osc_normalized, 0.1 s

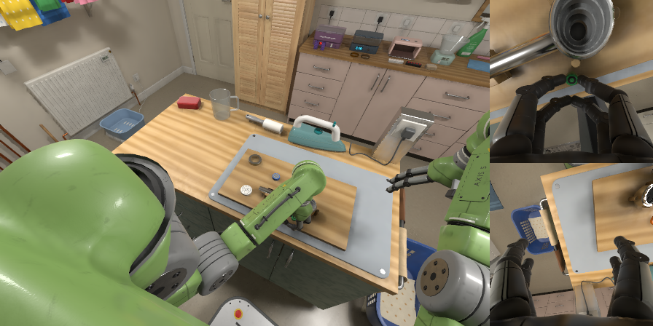R 610 -169 235, 1 1 -100, 0 100 1, 126, tips 18 -74 147, 18 74 147, -18 74 147, -18 -74 147. L 441 101 44, 0 0 -100, -20 -98 0, 14, tips 18 15 146, 18 -15 146, -18 -6 143, -18 6 142. Base. Camera 96 46 720, 52 39 -76, 60 -80 0

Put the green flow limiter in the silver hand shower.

[0.000, 0.000, 0.000, 0.000, 0.000, 0.000, -1.00, 0.000, 0.000, 0.000, 0.000, 0.000, 0.000, 0.000, 0.000, 0.000, 0.000, 0.000, 0.000, 0.021, -0.013, 0.108, 0.000, 0.000, 0.000, 1.00, 0.000, 0.000, 0.000, 0.000, 0.000, 0.000, 0.000, 0.000, 0.000, 0.000, 0.000, 0.000, 0.000, 0.000, 0.000]
